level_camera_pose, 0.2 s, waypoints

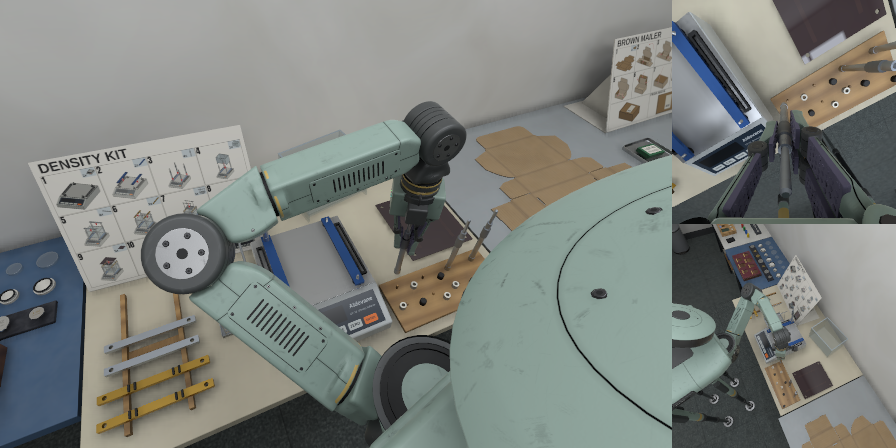R 143 536 418, 1 100 0, 99 -1 -14, 14. Base. Camera 1542, 1 76 65, 100 -1 0
R536634354501600500599499486014 B500500500

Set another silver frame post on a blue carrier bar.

R517628348500600500579500561000 B499500499
